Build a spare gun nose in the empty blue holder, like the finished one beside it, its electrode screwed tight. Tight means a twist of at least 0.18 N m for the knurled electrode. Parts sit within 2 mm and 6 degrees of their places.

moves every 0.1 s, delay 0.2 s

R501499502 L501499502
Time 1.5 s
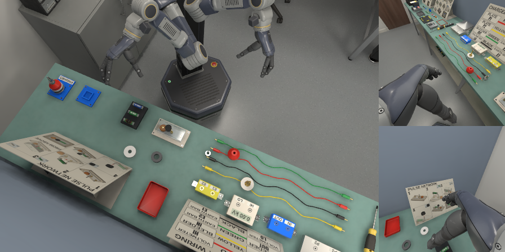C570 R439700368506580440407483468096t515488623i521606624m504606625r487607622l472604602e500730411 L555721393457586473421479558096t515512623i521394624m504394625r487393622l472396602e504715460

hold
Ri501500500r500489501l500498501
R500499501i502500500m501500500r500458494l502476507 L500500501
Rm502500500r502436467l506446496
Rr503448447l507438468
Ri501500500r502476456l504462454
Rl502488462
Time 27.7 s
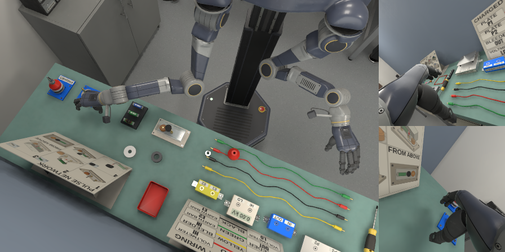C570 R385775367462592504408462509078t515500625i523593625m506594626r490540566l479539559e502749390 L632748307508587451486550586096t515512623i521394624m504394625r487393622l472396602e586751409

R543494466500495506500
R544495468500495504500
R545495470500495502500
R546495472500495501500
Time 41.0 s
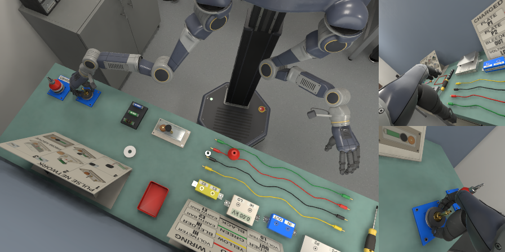C570 R368785399501600500403501474046t516514625i524577625m507574626r490543556l478541551e469737398 L632748307508587451487550586096t515512623i521394624m504394625r487393622l472396602e586751409

R528477472497500511500t500487500i500515500m500519500l501498505
R534481465497501514500r500498507l500499504
R537485463496501514500t500495500r500500504l500499503e554525498
R538490462496500513500r500500502l500500502e552522505
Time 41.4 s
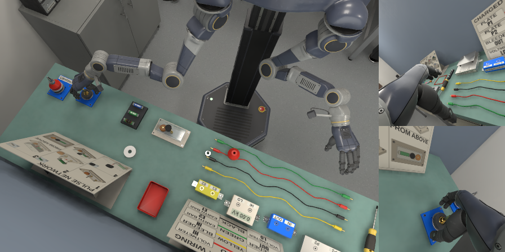C570 R376776389489599498404489475072t515503625i524590625m507590626r490541559l479540554e479743395 L632748307508587451486550586096t515512623i521394624m504394625r487393622l472396602e586751409

R538492462496500512500r500500502
R539494461497501509500l501500502
R539495462498501507500
R539496462498500506500r500500502l500500502
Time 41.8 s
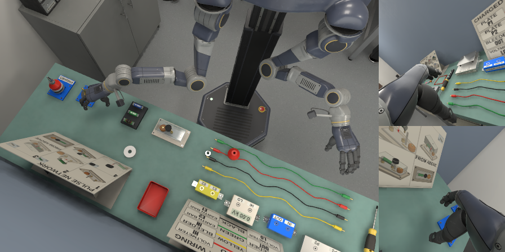C570 R394772370469595493408468477079t515500625i524593625m507594626r490541564l478540557e506754399 L632748307508587451486550586096t515512623i521394624m504394625r487393622l472396602e586751409

R540497462498499505500l500500502
R540497462499499504500
R540497463499500503500r500499501
R540498464499500503500
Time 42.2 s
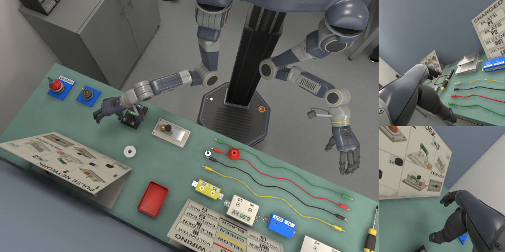C570 R410770353461592491411460477079t515500625i524593625m507594626r490541565l479539559e516757407 L633748307508587451486550586096t515512623i521394624m504394625r487393622l472396602e586751409

R540499465499499503500
R540499467498499504500
R537500471498499504500
R529503476499499504500
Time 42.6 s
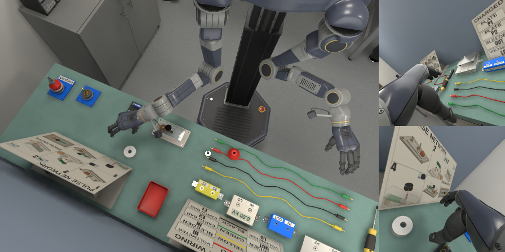C570 R427770338456589489414454478079t515500625i524593625m507594626r490540566l479539559e519758410 L633748307508587451486550586096t515512623i521394624m504394625r487393622l472396602e586751409

R520505482499500503500
R510503490499500502500
R503501498
hold
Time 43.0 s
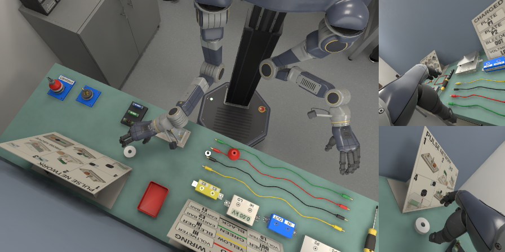C570 R436771329451586487416450478079t515500625i524593625m507594626r490540566l479539559e520758410 L633748307508587451486550586096t515512623i521394624m504394625r487393622l472396602e586751409

hold
R491508499502500493500
R483516497504500486500
R482519496505500484500
R484519497504500484500
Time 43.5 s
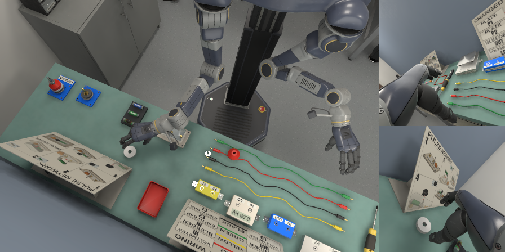C570 R434774329458590489413456477079t515500625i524593625m507594626r490540566l479539559e520756404 L633748307508587451486550586096t515512623i521394624m504394625r487393622l472396602e586751409

R486518499504500484500
R489518499504500484500
R492518499504500484500e489486471
R495518499504499485500
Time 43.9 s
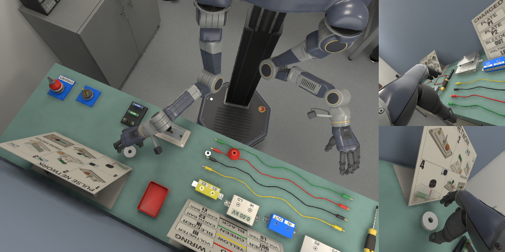C570 R429782328478597495406477475079t515500625i524593625m507594626r490540566l479539559e517753395 L633748306508587451486550586096t515512623i521394624m504394625r487393622l472396602e586751409

R498515500502499491500
R500511501501500497500
R501507501
R501504501
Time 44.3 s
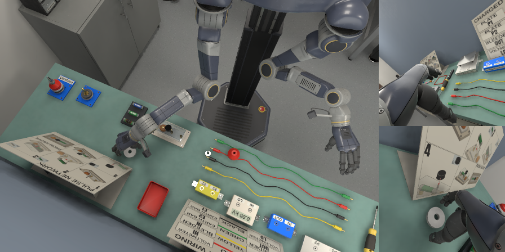C570 R427791327499600500404499473079t515500625i524593625m507594626r490540566l479539559e513748385 L632748306508587451486550586096t515512623i521394624m504394625r487393622l472396602e586751409

hold
R500500501
hold
hold
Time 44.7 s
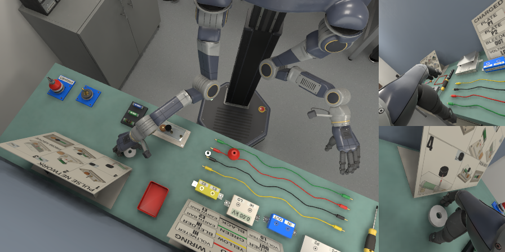C570 R427793327499600500404499473079t515500625i524593625m507594626r490540566l479539559e513749386 L633748307508587451486550586096t515512623i521394624m504394625r487393622l472396602e586751409

hold
hold
R501499500
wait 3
Rt500503500i500494500m500495500
hold
Rt500503500i500494500
Rt499503500i500495500m500495500
Rt499503500i500494500m500495500
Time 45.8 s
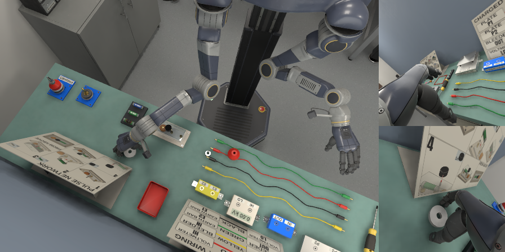C570 R427793327499600500404499473073t516502625i524589625m507590626r490540566l479539559e513749386 L633748307508587451486550586096t515512623i521394624m504394625r487393622l472396602e586751409

Rt500503500i500495500m500495500
Rt500503500i500495500m500495500
Rt500503500i500495500m500495500
Rt500503500i500495500m500495500
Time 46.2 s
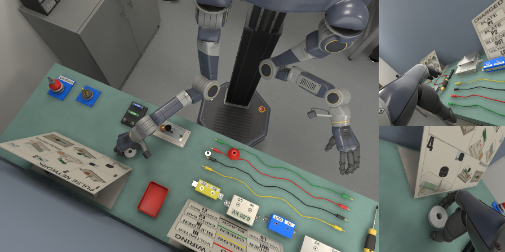C570 R427793327499600500404499473062t515506625i524582625m507583626r490540566l479539559e513749386 L633748307508587451486550586096t515512623i521394624m504394625r487393622l472396602e586751409

Rt500503500i500495500m500494500
Rt500504500i500495500m500494500
Ri500495500m500494500
Rt500504500i500499500m500494500
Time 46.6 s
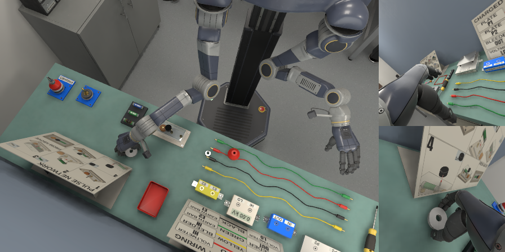C570 R427793327499600500404499473053t515508625i524576625m507576626r490540566l479539559e513749386 L633748307508587451486550586096t515512623i521394624m504394625r487393622l472396602e586751409

Rt500499500i500501500m500494500
Rt500504500i500498500m500498499
Rt500509499i499495499m500496498r500500498l500500498
Rt501516499i499493499m499495498r500500497
Rt501515499l501500497
R501498501t501515499i499493499m500493498r500500497
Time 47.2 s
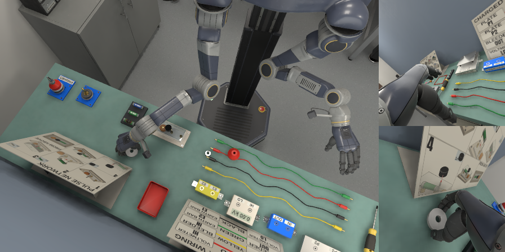C570 R427793327499600500404499473050t515509624i524574625m507573625r490540565l479540558e513749386 L633748307508587451486550586096t515512623i521394624m504394625r487393622l472396602e586751409

R500496501r500500497l501501498
R501490501499500504500i500492499l500500498
R502482501497500511500r500500497l500500498
R504473501495500516500
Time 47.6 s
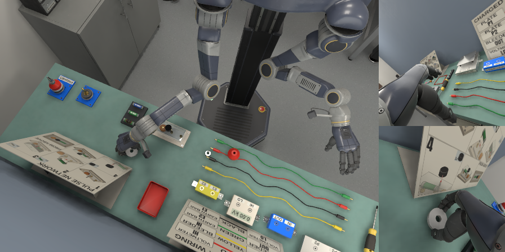C570 R427792327498600500404498474049t515510624i523574625m507573625r491540561l479540556e513749386 L632748307508587451486550586096t515512623i521394624m504394625r487393622l472396602e586751409

R504465501494500518500r499500497l500501498
R504464501495500517500
R503469501496500515500
R502478501497500511500r500501499l500501498
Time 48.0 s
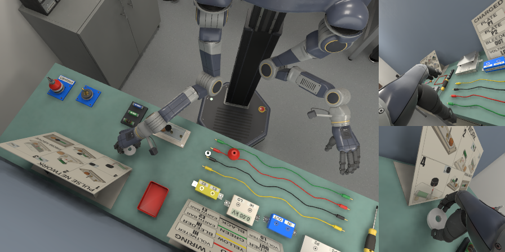C570 R427779327475596493407474475048t515509624i524573626m507573625r490540559l479540553e518753395 L633748307508587451486550586096t515512623i521394624m504394625r487393622l472396602e586751409

R501490501498500506500
hold
R500499501500500500500r500501499
R500499501
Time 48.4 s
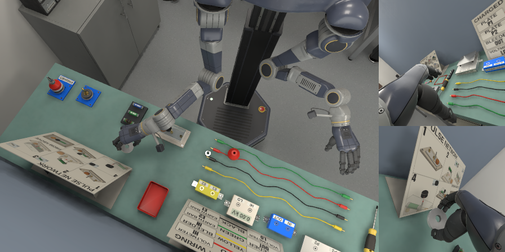C570 R427772327462592490411461476048t515509624i524573625m507573625r490541557l478541552e519755398 L633748307508587451486550586096t515512623i521394624m504394625r487393622l472396602e586751409

hold
R495499506r500502499
R485498514500501499500
R474498524500502499500
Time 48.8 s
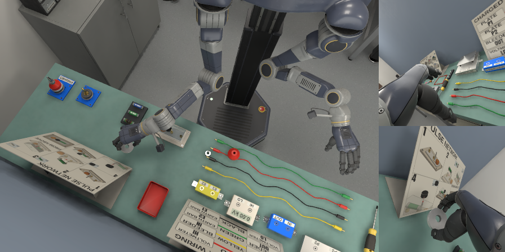C570 R427772327462592490411461476048t515509624i524573626m507573625r490541556l478542551e519755398 L633748307508587451486550586096t515512623i521394624m504394625r487393622l472396602e586751409

R465497532500503499500
R461495538500503499500
R462493540500503500500
R464493541
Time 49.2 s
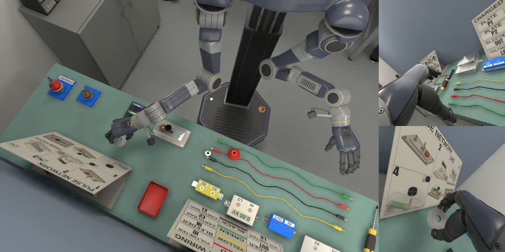C570 R414771338463593491410462479048t515509624i524573625m507572625r490543556l478542551e515754397 L633748307508587451486550586096t515512623i521394624m504394625r487393622l472396602e586751409

R465493541500502500500
R465492542500502499500
R466492543501501497500
R467492544501499495500
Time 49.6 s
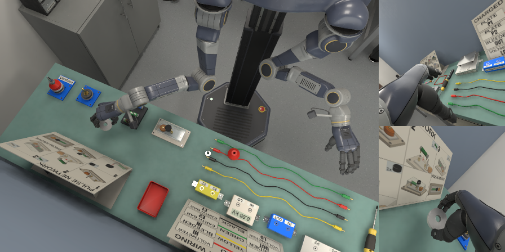C570 R398768356464593493409463482048t515509624i524573626m507572625r490543556l478542551e508753396 L633748307508587451486550586096t515512623i521394624m504394625r487393622l472396602e586751409

R467491544501499494500
R468491545502499492500
R469492545503498489500
R471494544503497488500
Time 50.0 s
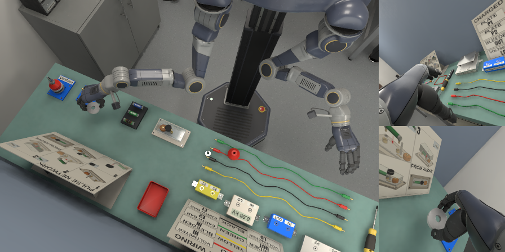C570 R383765375472596494406471480048t515509624i524573626m507572625r490543556l478542551e492748392 L632748307508587451486550586096t515512623i521394624m504394625r487393622l472396602e586751409

R474498541503497487500
R479503534503498488500
R485507524503498490500
R492508514502499494500
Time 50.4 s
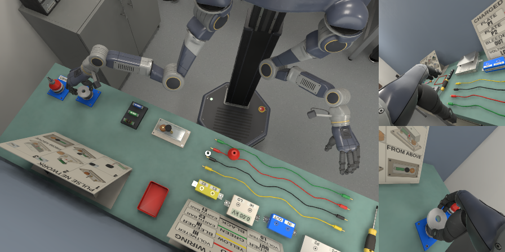C570 R371764393491600497404490475048t515510624i524573626m507572625r490543556l478542551e472737394 L632748307508587451487550586096t515512623i521394624m504394625r487393622l472396602e586751409

R498503506501500498500
hold
Rt502515499i498492499
hold
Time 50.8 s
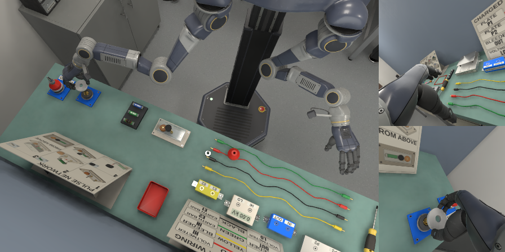C570 R368767398499600499403499474048t515510624i524573626m507572625r490543556l478542551e467734396 L632748307508587451486550586096t515512623i521394624m504394625r487393622l472396602e586751409

hold
R498509500
R496518500e499499500
R498523500
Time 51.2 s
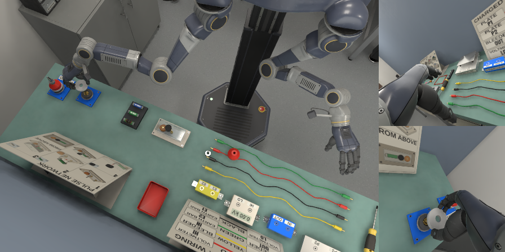C570 R368767398498600500403498474048t515509625i523573626m507572625r490543556l478542551e467734396 L632748307508587451486550586096t515512623i521394624m504394625r487393622l472396602e586751409

R500523500
R501520501
R501514501
R501510501
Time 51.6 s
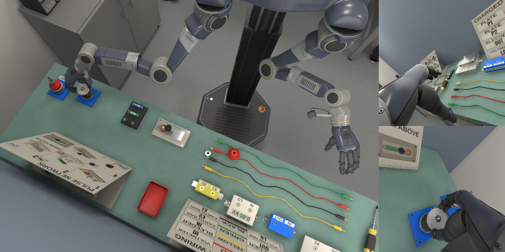C570 R367778398499600500403499474048t516509625i523573626m507572625r490543556l478542551e468736397 L632748307508587451487550586096t515512623i521394624m504394625r487393622l472396602e586751409

R501508501
R501505501
R501504501
R501502501
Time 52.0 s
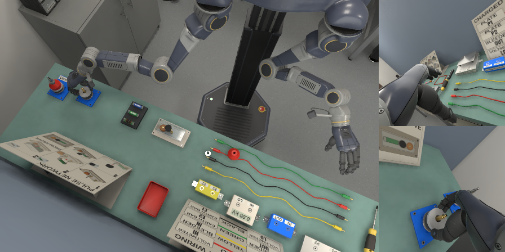C570 R367782398499600500403498474048t516509625i523573626m507572625r490543556l478542551e469736397 L632748307508587451486550586096t515512623i521394624m504394625r487393622l472396602e586751409

R501501501t499515499m500494499
hold
hold
Rt500507500i500496499m500497499
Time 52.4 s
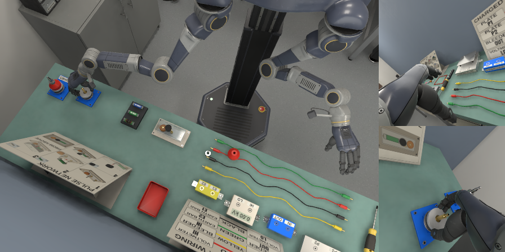C570 R367783398498600500403498474048t515509625i523573626m507572626r490543556l478542551e469736398 L633748307508587451486550586096t515512623i521394624m504394625r487393622l472396602e586751409

R501500501500501500500t501500500i500499500m500500499
R501499501t500499500i500502500m500502500
R502497500500499500500t500498500i500503500m500503500 L502500499500499500500
R504490496t500497500i500504500m500504500 L503500489500498500500
R506484491t500493500i500511500m500511500r500499502l500499501 L505499479499496500500
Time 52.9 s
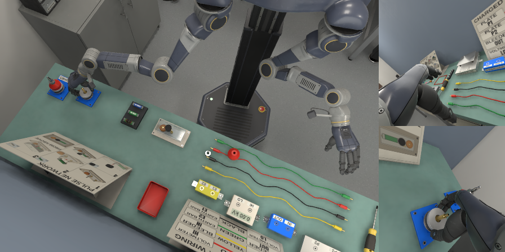C570 R367783398498600500403498474052t516507625i524575626m507574625r490543556l478542551e469737398 L632748306508587451486550585096t515512623i521394624m504394625r487393622l472396602e586751409

R511482485499500503500t500488500i500518500m500518500r500497503l501497503 L506499476
R516484481499500505500t499493500i500515500r500499505l501498505 L506499477
R517485481498500506500t499499500r500499503 L505499479499500500500
R518486480498501507500r499501505l500500502 L504500481499501500500e526507487
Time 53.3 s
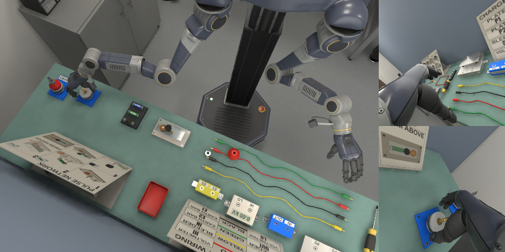C570 R371777392494600499404494474079t516497625i524592626m507591626r490541559l479539554e474739394 L634748296510586451483550585096t515512623i521394624m504394625r487393622l472396602e597756404

R523488477498501509500t500503500r500499505l500500502 L504501483500502500500e507502481
R527488474497500510500r500499505 L504500483501503500500e492497475
R531488471496500510500l500500502 L503498487
R537489468497501511500i500499500l500500502 L502498495499501500500
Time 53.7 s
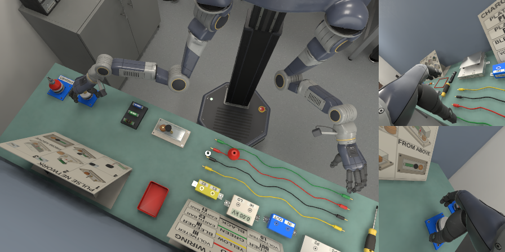C570 R380771382481598496405481475078t515500625i524594626m507593625r490540565l479539557e488746393 L636749288509587451485549586096t515512623i521394624m504394625r487393622l472396602e601757396

R542490467497501512500 L501499500
R545491468497500511500l501500502
R545493469497499510500
R545494470497499509500
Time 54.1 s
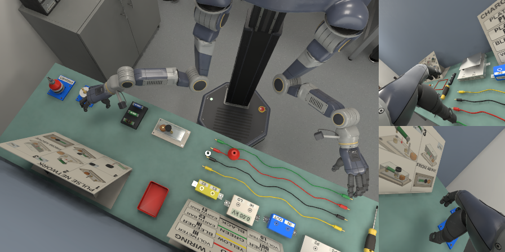C570 R397767367465593492410464477077t515501625i524593626m507593625r490540566l478539559e508755400 L636748287508587451486550585096t515512623i521394624m504394625r487393622l472396602e600756394

R546495471497500508500
R547496473498500507500
R548497474498499506500
R549497475498499504500
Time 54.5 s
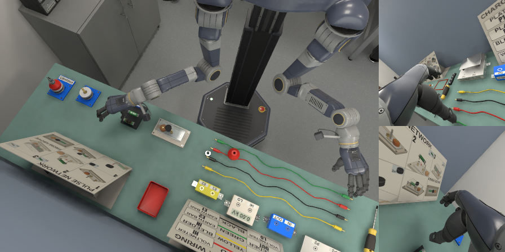C570 R416764354453587488415451478077t515501625i524593626m507593625r490540566l479539560e518758416 L636748287508587451486550585096t515512623i521394624m504394625r487393622l472396602e600756394

R549498477499499503500
R549499478500499502500
R550501479500498501500
R551501481500498500500
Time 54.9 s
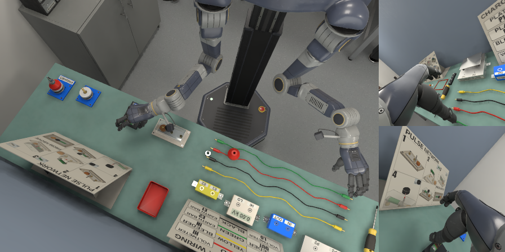C570 R437763343448584485419445478077t515501625i524593626m507593625r490540566l479539560e518759425 L636748287508587451486550585096t515512623i521394624m504394625r487393622l472396602e600756394

R551501483501498499500
R551501484501497499500
R551501485501497498500
R551502486501497497500
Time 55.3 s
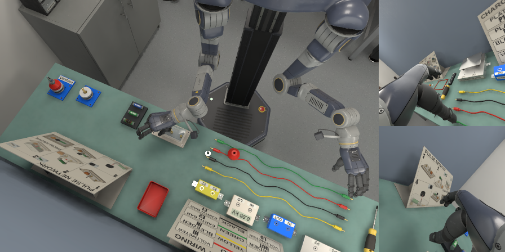C570 R457763336448584483420445475077t515501625i524593626m507593625r490540566l479539560e517759426 L636748287508587451486550585096t515512623i521394624m504394625r487393622l472396602e600756394

R552502487502497496500
R552502489502496495500
R553502490502495495500
R553503492503495495500
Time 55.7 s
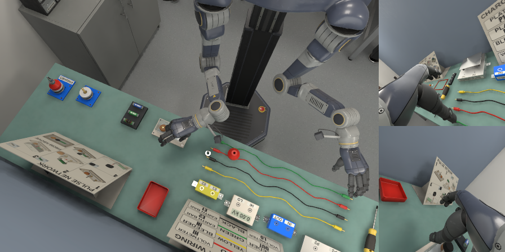C570 R482764329453586482419449469077t515501625i524593626m507593625r490540566l479539560e518759421 L636748287508587451486550585096t515512623i521394624m504394625r487393622l472396602e600756394

R552503494503495494500e513499486
R552504495503495494500
R553504497503495494500
R552504498503494494500
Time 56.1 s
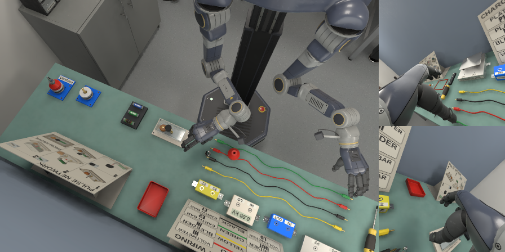C570 R506766325461590482419457461077t515501625i524593626m507593625r490540566l479539560e523758416 L636748287508587451486550585096t515512623i521394624m504394625r487393622l472396602e600757394

R552505500503494493500
R552506502503494494500
R551506504503494494500
R547506505503494495500
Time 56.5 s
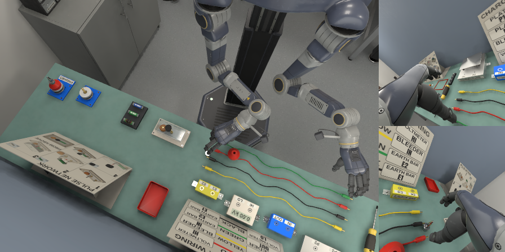C570 R529768325471594483419466452077t515501625i524593626m507593625r490540566l479539560e528757411 L636748287508587451486550585096t515512623i521394624m504394625r487393622l472396602e600757394

R539505504503495496500
R531504503502496496500
R520503502501498497500
hold
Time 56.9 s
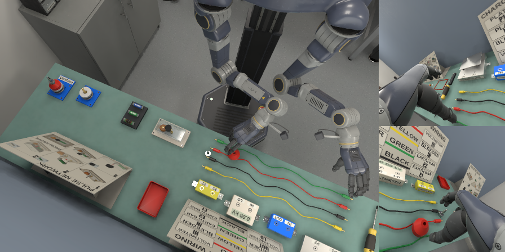C570 R548771326478596485421473445077t515501625i524593626m507593625r490540566l479539560e534755407 L636748287508587451486550585096t515512623i521394624m504394625r487393622l472396602e600757394

hold
hold
R499499501
hold
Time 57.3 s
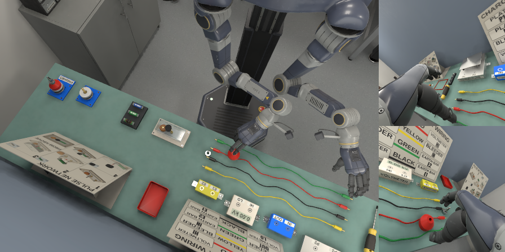C570 R550771326479597485421474445077t515501625i524593626m507593625r490540566l479539560e535755407 L636748287508587451486550585096t515512623i521394624m504394625r487393622l472396602e600757394

R499499501
L499499502
R498500501
L499499501
hold
R498502500501500499500
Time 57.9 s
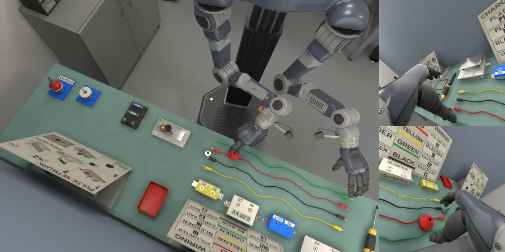C570 R549771326479597485421474445077t515501625i524593626m507593625r490540566l479539560e534755407 L636748287508587451486550585096t515512623i521394624m504394625r487393622l472396602e600757394

R493512498503500496500
R489521496506500492500
R488525496507500491500
R490526496506500491500
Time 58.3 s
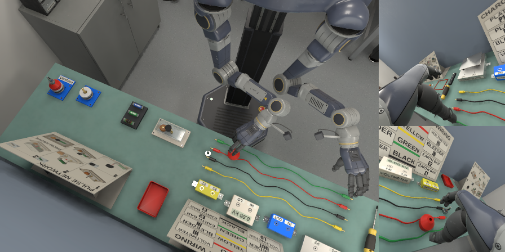C570 R548775326483598488420479444077t515501625i524593626m507593625r490540566l479539560e533755407 L636748287508587451486550585096t515512623i521394624m504394625r487393622l472396602e600757394

R493526498506500490500
R495524499506500491500
R497519500
R499513501
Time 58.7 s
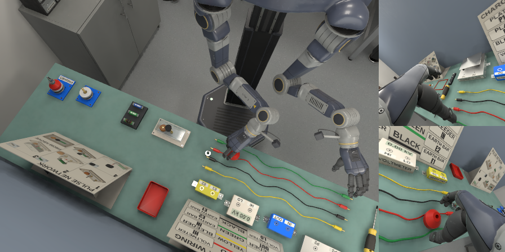C570 R545787324497600498418497443077t515501625i524593626m507593625r490540566l479539560e531756408 L636748287508587451486550585096t515512623i521394624m504394625r487393622l472396602e600757394

R500508501
R500504501
hold
hold
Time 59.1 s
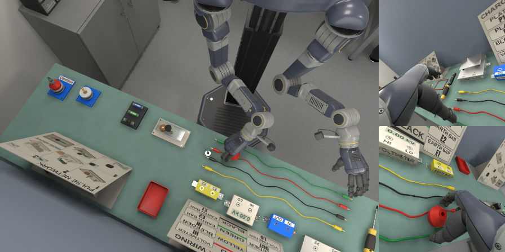C570 R544792324499600500418500443077t515501625i524593626m507593625r490540566l479539560e530756409 L636748287508587451486550585096t515512623i521394624m504394625r487393622l472396602e600757394

Rt500499500i500501500m500499500
Rt500503500i500497500m500495500
hold
Rm500495500
Rt500503500i500497500m500495500
